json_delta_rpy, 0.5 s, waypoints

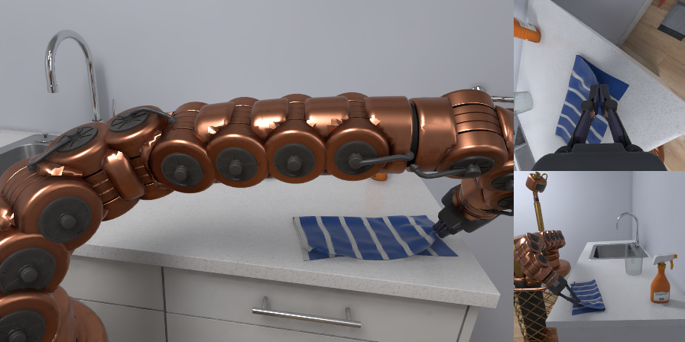R 397 -641 960, 65 2 -76, -63 -56 -54, 3. Camera -277 -361 1313, 92 12 -37, 14 -99 4

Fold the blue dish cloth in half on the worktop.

{"arm": {"position": {"x": -1.1, "y": -1.8, "z": -0.7}, "rotation": {"roll": -0.3, "pitch": -0.1, "yaw": -0.4}, "grip": 0.06}}
